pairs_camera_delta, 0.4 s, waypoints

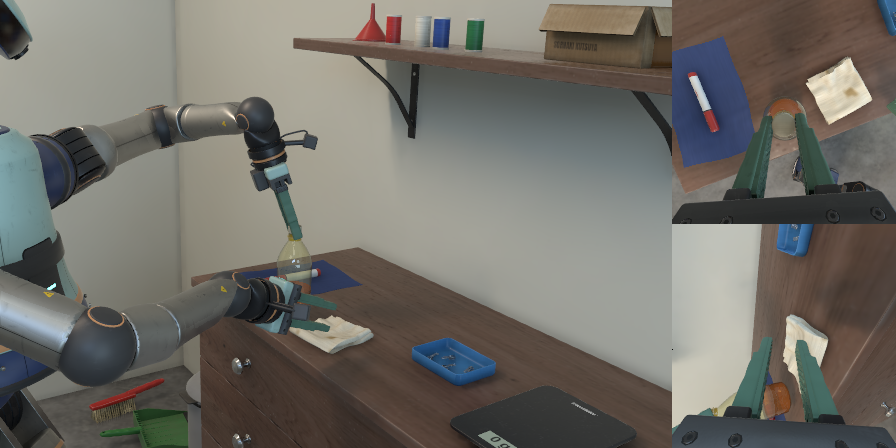R -18 155 1293, 61 23 75, -31 95 -4, 26. L -79 12 1447, 29 90 34, 29 26 -92, 25. Camera 581, 3 -96 -28

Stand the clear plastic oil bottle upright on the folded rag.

R: position x=+0 y=+0 z=+0 | L: position x=+32 y=-35 z=-50 rotation rx=+0.0 ry=+0.1 rz=-0.1 grip=-14
